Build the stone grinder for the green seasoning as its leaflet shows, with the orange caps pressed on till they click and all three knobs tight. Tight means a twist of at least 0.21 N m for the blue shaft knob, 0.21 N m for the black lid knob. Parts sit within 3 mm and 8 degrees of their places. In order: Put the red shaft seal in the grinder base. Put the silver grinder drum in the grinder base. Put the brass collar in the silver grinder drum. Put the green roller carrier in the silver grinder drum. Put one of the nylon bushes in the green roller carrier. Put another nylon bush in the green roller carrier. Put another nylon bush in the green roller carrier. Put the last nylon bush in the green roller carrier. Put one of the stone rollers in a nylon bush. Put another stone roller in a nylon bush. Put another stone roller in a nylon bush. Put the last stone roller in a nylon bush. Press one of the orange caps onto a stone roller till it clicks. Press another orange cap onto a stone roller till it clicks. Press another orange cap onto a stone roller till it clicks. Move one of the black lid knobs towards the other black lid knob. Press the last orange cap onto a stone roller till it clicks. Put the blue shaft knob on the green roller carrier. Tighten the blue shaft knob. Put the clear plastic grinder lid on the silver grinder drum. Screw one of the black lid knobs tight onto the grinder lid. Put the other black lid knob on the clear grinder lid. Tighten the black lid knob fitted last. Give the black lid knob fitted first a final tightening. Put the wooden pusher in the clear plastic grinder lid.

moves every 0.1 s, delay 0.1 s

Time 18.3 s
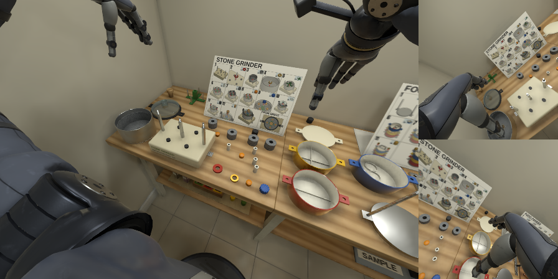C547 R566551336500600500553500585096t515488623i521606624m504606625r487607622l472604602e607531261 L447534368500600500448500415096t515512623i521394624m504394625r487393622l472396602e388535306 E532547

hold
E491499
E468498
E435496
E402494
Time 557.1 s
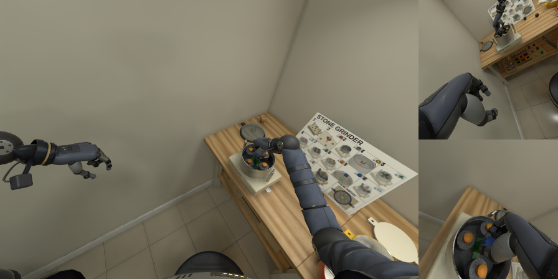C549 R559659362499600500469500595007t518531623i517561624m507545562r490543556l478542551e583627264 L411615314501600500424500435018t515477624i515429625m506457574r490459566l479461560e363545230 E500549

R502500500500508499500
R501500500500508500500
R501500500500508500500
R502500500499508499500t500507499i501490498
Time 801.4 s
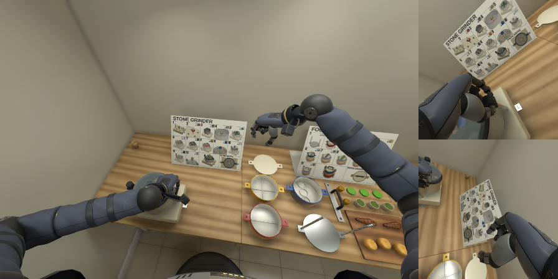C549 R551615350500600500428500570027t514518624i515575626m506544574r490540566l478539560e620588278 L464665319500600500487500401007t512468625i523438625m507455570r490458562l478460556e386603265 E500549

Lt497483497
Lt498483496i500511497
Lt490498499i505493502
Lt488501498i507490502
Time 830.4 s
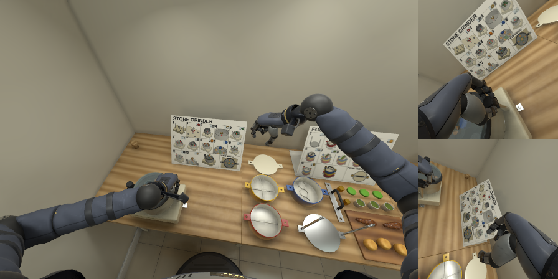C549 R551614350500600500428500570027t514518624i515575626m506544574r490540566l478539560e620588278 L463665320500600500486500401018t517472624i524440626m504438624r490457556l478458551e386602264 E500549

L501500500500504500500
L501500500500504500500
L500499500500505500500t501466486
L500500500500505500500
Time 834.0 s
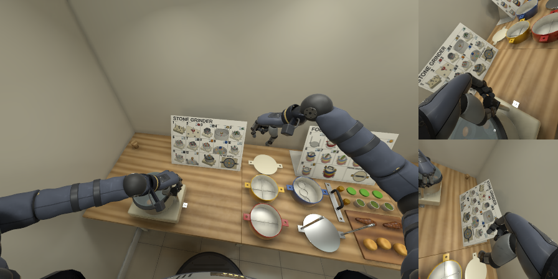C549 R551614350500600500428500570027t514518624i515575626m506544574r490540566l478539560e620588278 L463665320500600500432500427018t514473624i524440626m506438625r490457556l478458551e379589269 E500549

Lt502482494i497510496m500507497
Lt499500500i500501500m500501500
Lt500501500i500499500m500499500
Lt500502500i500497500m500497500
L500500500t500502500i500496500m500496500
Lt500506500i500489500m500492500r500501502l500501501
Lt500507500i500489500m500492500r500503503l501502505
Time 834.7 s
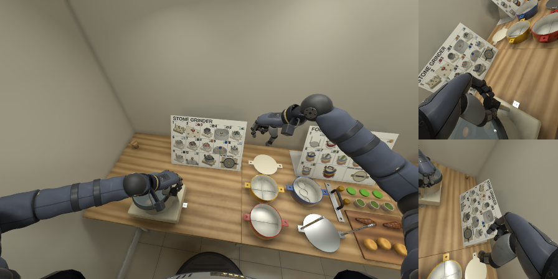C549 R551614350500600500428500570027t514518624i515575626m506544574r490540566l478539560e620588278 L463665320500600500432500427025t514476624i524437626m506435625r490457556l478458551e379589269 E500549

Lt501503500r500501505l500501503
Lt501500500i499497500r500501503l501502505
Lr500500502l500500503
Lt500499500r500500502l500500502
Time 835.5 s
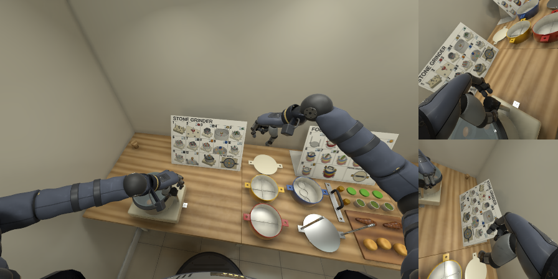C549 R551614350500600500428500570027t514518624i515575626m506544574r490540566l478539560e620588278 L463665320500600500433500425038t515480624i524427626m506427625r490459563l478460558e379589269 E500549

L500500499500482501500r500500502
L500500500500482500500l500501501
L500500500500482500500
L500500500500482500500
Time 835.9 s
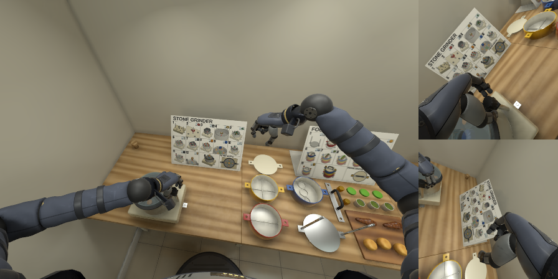C549 R551614350500600500428500570027t514518624i515575626m506544574r490540566l478539560e620588278 L463665320500600500455500411038t515480624i524427626m506427625r490459565l479460559e381595266 E500549

L501500500500482500500
L500500500500482500500e510513500
L500500499500482500500e511512501
L501500499500482501500e512513501
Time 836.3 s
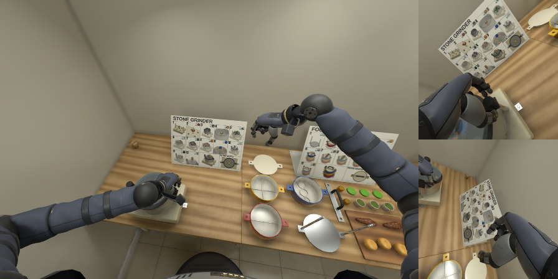C549 R551614350500600500428500570027t514518624i515575626m506544574r490540566l478539560e620588278 L463665320500600500484500401038t515480624i524427626m506427625r490459565l478461560e385602265 E500549

L501500500500482501500
L500500500500486500500
L500500500
hold
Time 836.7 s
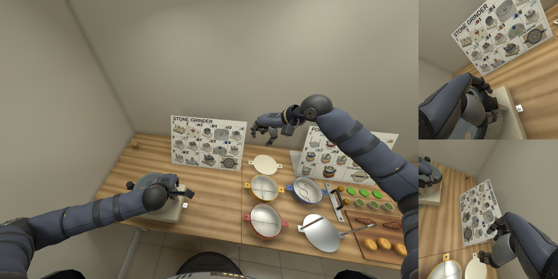C549 R551615350500600500428500570027t514518624i515575626m506544574r490540566l478539560e619588278 L463665319501600500507500400038t515480624i524427626m506427625r490459565l478461560e389607265 E500549

hold
hold
Lt500496501i500506500m500505500
hold
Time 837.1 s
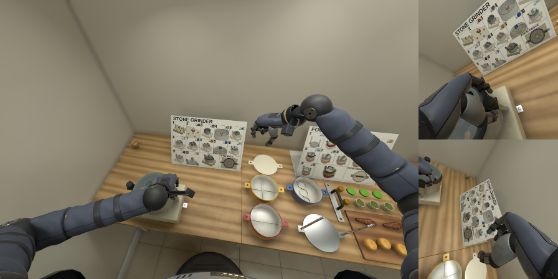C549 R551615350500600500428500570027t514518624i515575626m506544574r490540566l478539560e620588278 L463665319500600500507500400038t515480624i524427626m506427625r490459565l478461560e390607265 E500549

Lt500495500i500506500m500505500
Lt500494500i500506500m500505500
Lt500494500i500506500m500505500
Lt500495500i500506500m500505500
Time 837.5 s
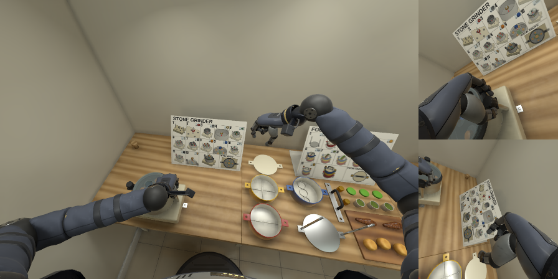C549 R551615350500600500428500570027t514518624i515575626m506544574r490540566l478539560e620588278 L463665319500600500507500400023t515473625i524436626m506434626r490459565l478461560e390607265 E500549

Lt500500499i500507500m501500500
Lt501486496i499507497m500506497l501500499
Lt503472490i498512495m500513494r500500497l501500497
Lt503470489i498512494m499514494
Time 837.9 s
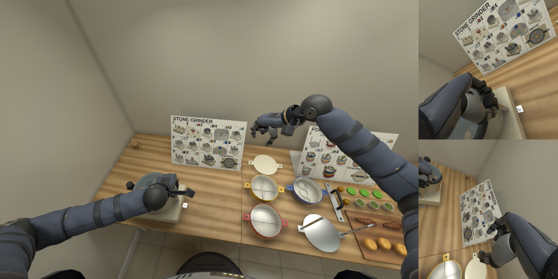C549 R551615350500600500428500570027t514518624i515575626m506544574r490540566l478539560e620588278 L463665319500600500507500400019t515471624i524439625m506435625r490459565l479461559e390607264 E500549

Lt502474491i498511496m499512495r500500497l501500497
Lm499513495r500500497l501499497
hold
Lr500500497l500500498
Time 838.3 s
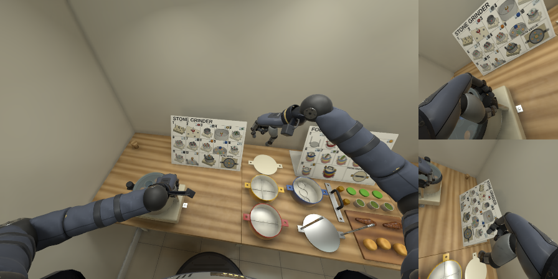C549 R551615350500600500428500570027t514518624i515575626m506544574r490540566l478539560e619588278 L463665319500600500507500400018t515470624i524440625m506435625r490459561l479461555e390607265 E500549

Lr500499497l500500498
hold
hold
Lr500499498l500499499
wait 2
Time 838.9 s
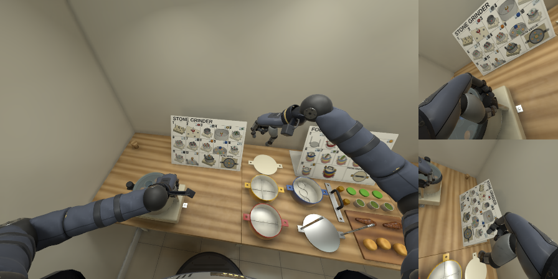C549 R551615350500600500428500570027t514518624i515575626m506544574r490540566l478539560e619588278 L463665319500600500507500400018t515470624i524440625m506435625r490458557l479460552e390607265 E500549

L499500500500502500500t503470488i497514495m500516493r499499499l500499499
L499500500500503500500t504467486i497516494m500518492
L499500500500504500500t504465485
L499500500500505500500
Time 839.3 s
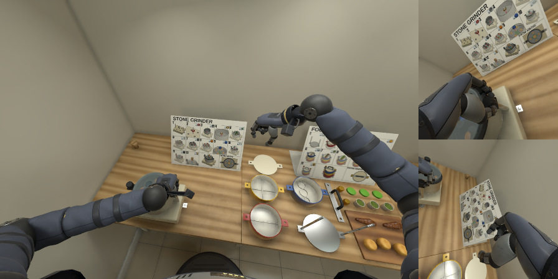C549 R551615350500600500428500570027t514518624i515575626m506544574r490540566l478539560e619588278 L463665319500600500503500400017t516470624i524440625m507436625r489457556l478459551e389606264 E500549

L500499500500505500500
L500499500500505500500
L500500500500505500500
L500500501500504500500
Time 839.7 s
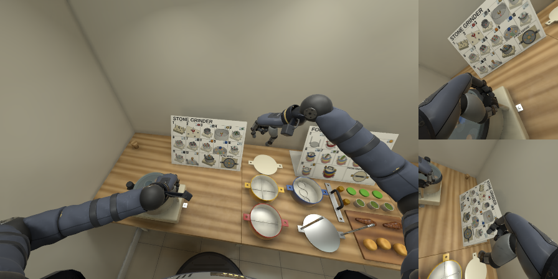C549 R551615350500600500428500570027t514518624i515575626m506544574r490540566l478539560e620588278 L463665319500600500496500400017t518470624i525440625m507436625r489457556l478458551e388605264 E500549

L500500500500504500500
L500500500500505500500
L500500500500505500500t500465484
L500500500500505500500
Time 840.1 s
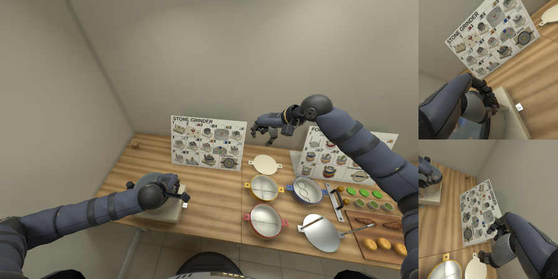C549 R551615350500600500428500570027t514518624i515575626m506544574r490540566l478539560e620588278 L463665319500600499489499401017t518470624i525440625m507436625r489457556l478458551e386604265 E500549

L500500500501505500500
L500500500501505500500
L500500501500505500500
L500500501500505500500
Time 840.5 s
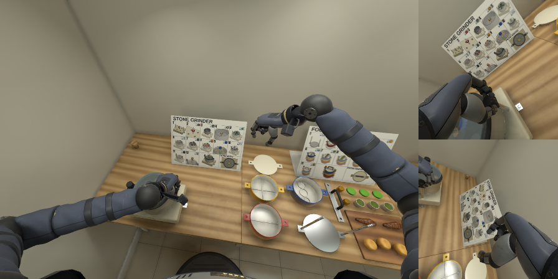C549 R551615350500600500428500570027t514518624i515575626m506544574r490540566l478539560e620588278 L463665319500600500482500402017t518470624i525440625m507436625r489457556l478458551e385602264 E500549

L500500501500504500500
L500500501500504500500
L500500501500505500500
L500500501500505499500
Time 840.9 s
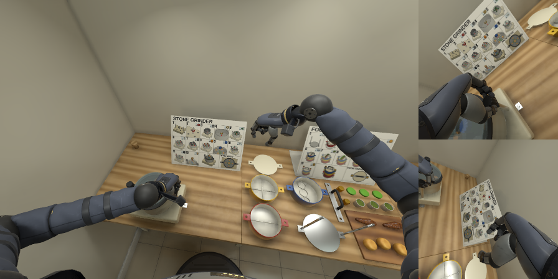C549 R551615350500600500428500570027t514518624i515575626m506544574r490540566l478539560e620588278 L463665319499600500476500403017t518470624i525440625m507436625r489457556l478458551e384601265 E500549

L500500501500505499500
L500500501500505500500
L500500501500505500500t499466485
L500500501500504500500
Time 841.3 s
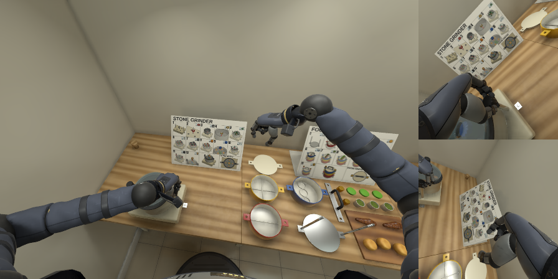C549 R551615350500600500428500570027t514518624i515575626m506544574r490540566l478539560e620588278 L463665319500600500469500405017t518470624i525440625m507436625r489457556l478458551e383599265 E500549

L500500501500504500500
L500500501500505500500
L500500501500505500500
L500500501500505500500
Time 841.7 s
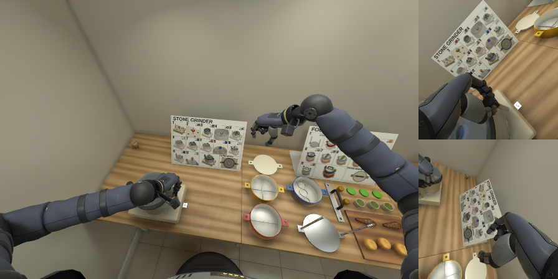C549 R551615350500600500428500570027t514518624i515575626m506544574r490540566l478539560e620588278 L463665319500600500462500407017t517470624i525440625m507436625r489457556l478458551e382598265 E500549

L500500501500505500500
L500500501500505500500
L500500501500505500500
L500500501500505500500
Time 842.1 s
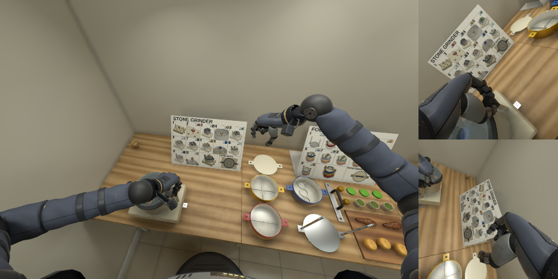C549 R551615350500600500428500570027t514518624i515575626m506544574r490540566l478539560e620588278 L463665319500600500456500410017t517470624i525440625m507436625r489457556l478458551e381596265 E500549

L500500501500504500500
L500500501500504500500
L499500501500505500500
L499500501500505500500
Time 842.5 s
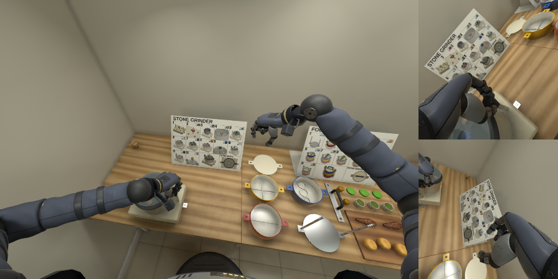C549 R551615350500600500428500570027t514518624i515575626m506544574r490540566l478539560e620588278 L463665319500600500450500413017t517470624i525440625m507436625r489457556l478458551e380595266 E500549

L500500501500505500500
L500500501500505500500
L499500501500505500500e498494504
L499500502500504500500e498494504
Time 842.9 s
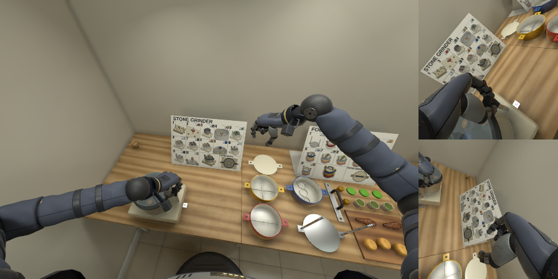C549 R551615350500600500428500570027t514518624i515575626m506544574r490540566l478539560e620588278 L463665319500600500444500417017t517470624i525440625m507436625r489457556l478458551e380593266 E500549

L499500502500504500500e498495503
L499499501501505500500
L500500501500505500500
L500500502500505500500
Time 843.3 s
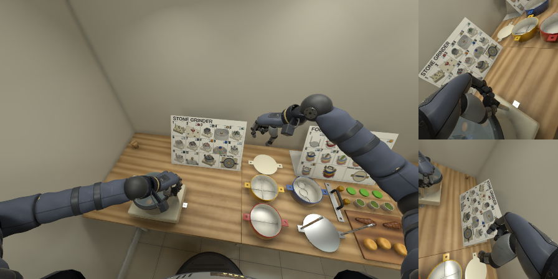C549 R551614350500600500428500570027t514518624i515575626m506544574r490540566l478539560e619588278 L462665319500600500438500421017t517470624i525440625m507436625r489457556l478458551e379591268 E500549

L500500502500505500500
L500500502500504500500t499466484i497515494
hold
L500500502500501500500
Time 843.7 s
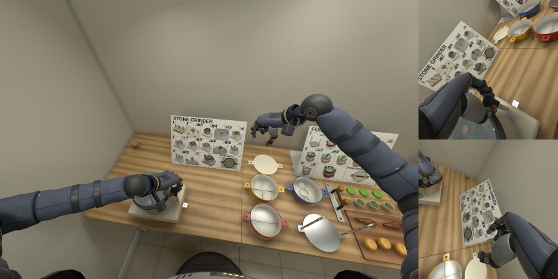C549 R551614350500600500428500570027t514518624i515575626m506544574r490540566l478539560e620588278 L463665319500600500434500425017t517470624i525441625m507436625r489457556l478458551e379589269 E500549

hold
hold
L500500500
hold
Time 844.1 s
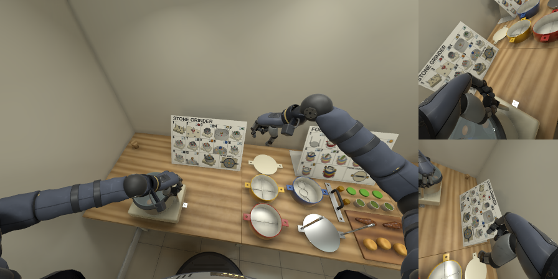C549 R551614350500600500428500570027t514518624i515575626m506544574r490540566l478539560e620588278 L463665319500600500433500426017t516470624i525441625m507436625r489457556l478458551e379589269 E500549

L500500501
hold
L500500500
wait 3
Lt500475491i497509497m499513495
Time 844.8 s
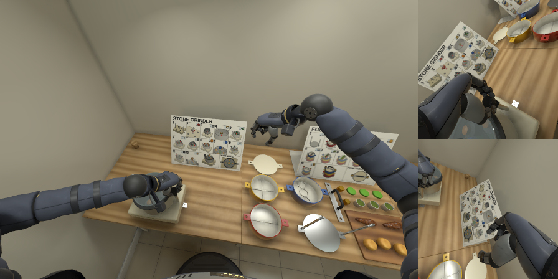C549 R551614350500600500428500570027t514518624i515575626m506544574r490540566l478539560e620588278 L463665319500600500433500425017t515470624i525440625m507435625r489457556l478458551e379589268 E500549

Lt500493498i499503499m500504499
Lt500501500i500499500m500499500
Lt500502500i501498500m500498500
Lt500502500i500497500m500497500
Lt500503500i500495500m500496500
Lt499508500i499489500m500492500r500502504l501502503
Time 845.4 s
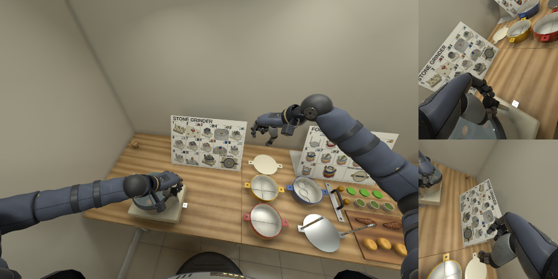C549 R551614350500600500428500570027t514518624i515575626m506544574r490540566l478539560e620588278 L463665319500600500433500426023t516473624i526438625m507433626r489457556l478458551e379589268 E500549

Lt499507500m499495500r500501504l501502506
Lt500504500i499494500r500500505
Lr500501504l500500502
Lr500501504l500500502
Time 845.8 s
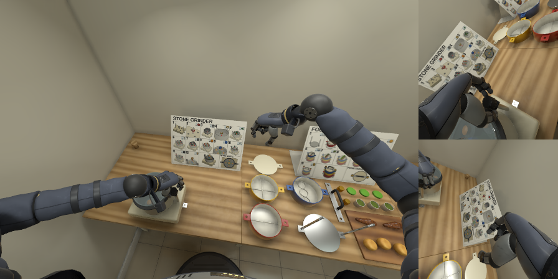C549 R551614350500600500428500570027t514518624i515575626m506544574r490540566l478539560e620588278 L463665319500600500433500426038t515480624i524427625m506426626r490458561l479461556e379589268 E500549

Lr501501503
L500500500500498500500r500500502l500500502
L500500501500492500500r500500502l500500502
L500499501500486500500
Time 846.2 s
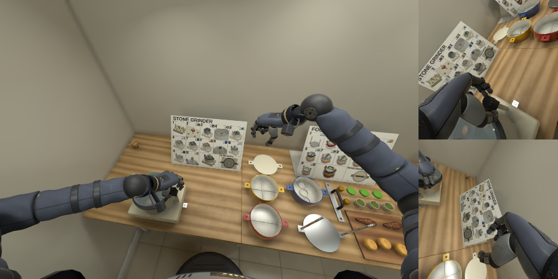C549 R551614350500600500428500570027t514518624i515575626m506544574r490540566l478539560e620588278 L463665319500600500434500425038t515480624i524427625m506426626r490460565l479461558e379590268 E500549

L500499501500483500500
L500500500501482500500
L500500500501482500500
L500500500500483500500
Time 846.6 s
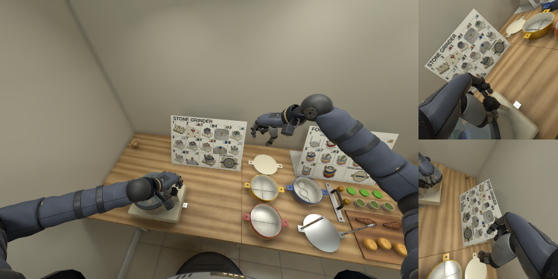C549 R551614350500600500428500570027t514518624i515575626m506544574r490540566l478539560e620588278 L462665320500600500454500411038t515480624i524427625m506426626r490460566l478461560e380595266 E500549

L501500500500483500500
L500500500500482501500
L501500500500482501500
L501500500500483500500e511512502
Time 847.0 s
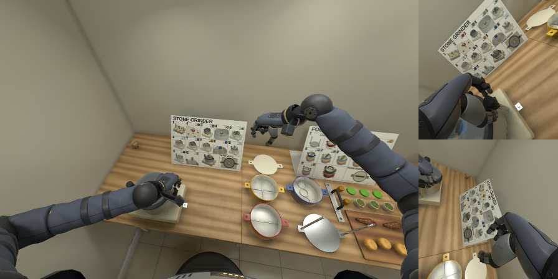C549 R551614350500600500428500570027t514518624i515575626m506544574r490540566l478539560e620588278 L463665319500600500482500402038t515480624i524427625m506426626r490460566l478461560e386603264 E500549

L500500500500483500500
L500500500500484500500
L500500500500490500500
hold
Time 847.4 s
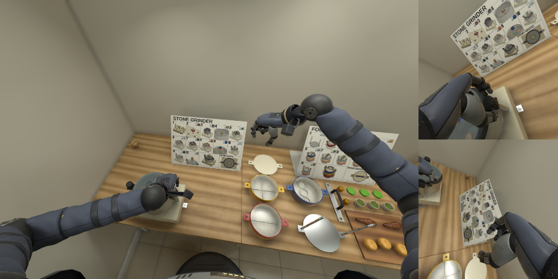C549 R551614350500600500428500570027t514518624i515575626m506544574r490540566l478539560e620588278 L463665319501600500505500400038t515480624i524427625m506426626r490460566l478461560e389607264 E500549

hold
Lt500499500i500501500m500501500
Lt500495500i500505500m500506500
hold
Lt500495500i500505500m500506500
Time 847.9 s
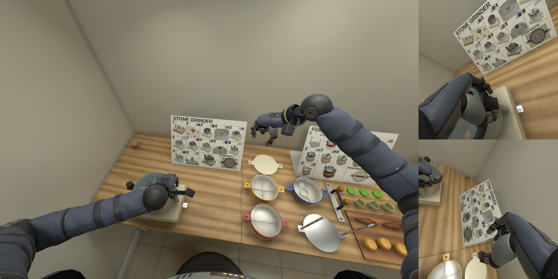C549 R551614350500600500428500570027t514518624i515575626m506544574r490540566l478539560e620588278 L463665319500600500507500400035t515479624i524429625m506428626r490460566l478461560e390607264 E500549

Lt500496500i500505500m500506500
Lt500496500i500505500m500506500
Lt500496500i500505500m500501499
Lt500501500i500505500m500500499
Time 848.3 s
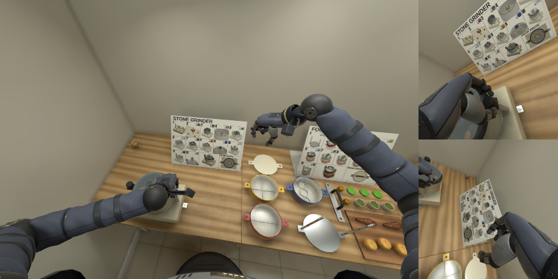C549 R551614350500600500428500570027t514518624i515575626m506544574r490540566l478539560e620588278 L463665319500600500507500400023t515474625i524436625m506435626r490460566l478461560e390607264 E500549

Li499505500
Lt500491498i499503499m500505499
Lt502478493i498509496m500511496r500500497l500500498
Lt502472491i498512495m499513495l501500497
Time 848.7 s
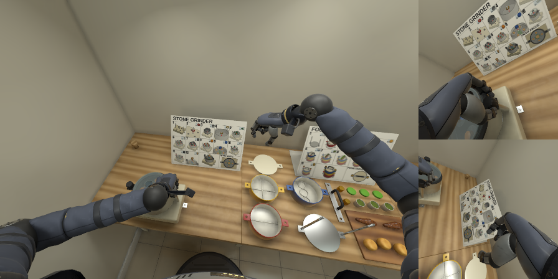C549 R551615350500600500428500570027t514518624i515575626m506544574r490540566l478539560e620588278 L463665319500600500507500400020t515473624i524439625m506436625r490460565l478461559e390607264 E500549

Lt502474491r500500497
Lr500500497l501499497
Lm500513495
Lr500500497l500500498
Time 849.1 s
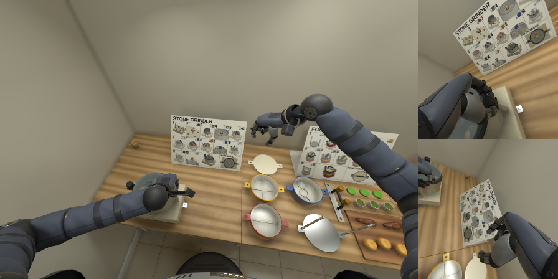C549 R551614350500600500428500570027t514518624i515575626m506544574r490540566l478539560e619588278 L463665319500600500507500400019t516471624i524439625m505436625r490460562l479460556e390607264 E500549

Lr500500497l500500498
hold
Lm500513494r500499497l500499498
hold
L500500500500502500500
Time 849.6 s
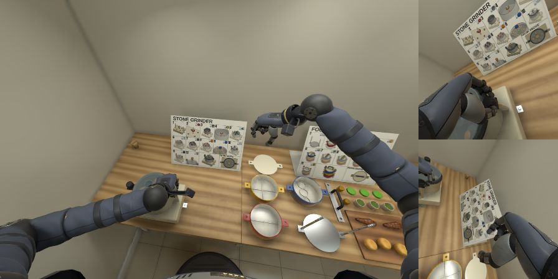C549 R551614350500600500428500570027t514518624i515575626m506544574r490540566l478539560e620588278 L463665319500600500507500400019t516471624i524439625m506436625r490459558l479459553e390607264 E500549

L500500500500503500500t501475491r500499499l500499499
L500500500500504500500t501473490i497512495m499514494
L500500501500505500500t501470488i497514494m499515493r500499499
L500500501500505500500t502467486i497516494m499517492r500499499
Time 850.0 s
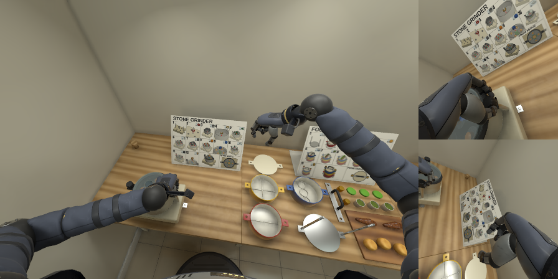C549 R551614350500600500428500570027t514518624i515575626m506544574r490540566l478539560e620588278 L463665320500600500503500400019t516471624i524439625m506436625r490458557l478458551e389607264 E500549

L499500500500505500500t502465485
L499500500500505500500m499517492
L499500501500505500500
L499500501500505500500
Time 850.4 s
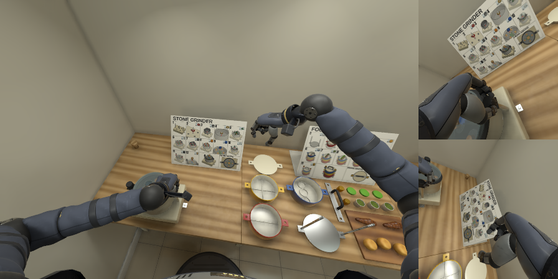C549 R551614350500600500428500570027t514518624i515575626m506544574r490540566l478539560e619588278 L463665319500600500495500400018t517471624i524440625m506436625r490457556l478458551e387605264 E500549

L499500501500504500500
L499500501500504500500
L499500501500505500500
L499500501500505500500
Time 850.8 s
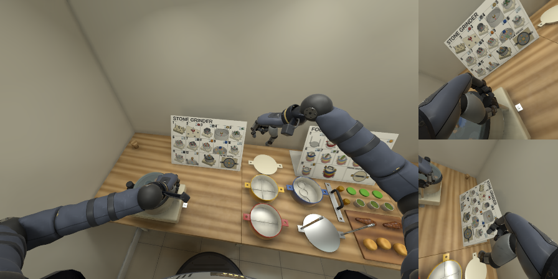C549 R551614350500600500428500570027t514518624i515575626m506544574r490540566l478539560e619588278 L463665319500600500488500401018t517471624i524440625m505436625r490457556l478458551e386604264 E500549

L499500501500505500500t500466485
L499500501500505500500
L499500501500505500500
L499500501500504500500
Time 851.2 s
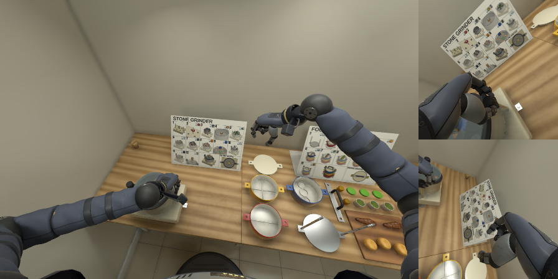C549 R551614350500600500428500570027t514518624i515575626m506544574r490540566l478539560e620588278 L463665319500600500481500402018t516471624i524440625m505436625r490457556l478458551e385602264 E500549

L499500501500504500500
L499500501500505500500
L499500501500505500500
L499500501500505500500
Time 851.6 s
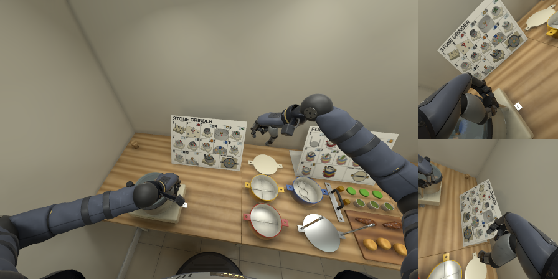C549 R551614350500600500428500570027t514518624i515575626m506544574r490540566l478539560e619588278 L463665319500600499475500403018t516471624i524440625m505436625r490457556l478458551e384601264 E500549

L499500501500505500500
L499500501501505500500
L499500501500504500500t499466485m500518492
L499500502500504500500
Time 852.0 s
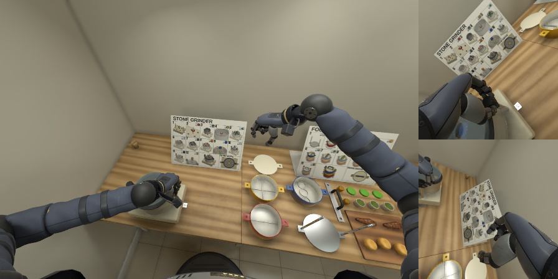C549 R551614350500600500428500570027t514518624i515575626m506544574r490540566l478539560e619588278 L463665319500600500468500405018t516471624i524440625m505436625r490457556l478458551e383599264 E500549

L499500502500505500500
L499500502500505501500
L499500502500505500500e497493504
L499500502500505500500
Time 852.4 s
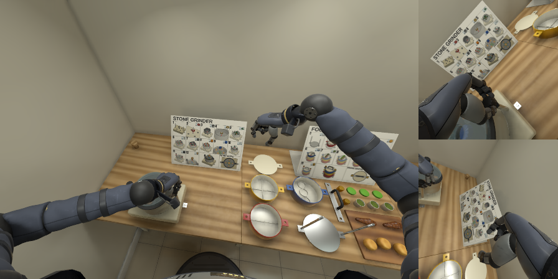C549 R551614350500600500428500570027t514518624i515575626m506544574r490540566l478539560e620588278 L463665319500600500461500408018t515471624i523440625m505436625r490457556l478458551e382598265 E500549

L498500502500504500500
L499500502500504500500
L499500502501505500500
L499500502501505500500
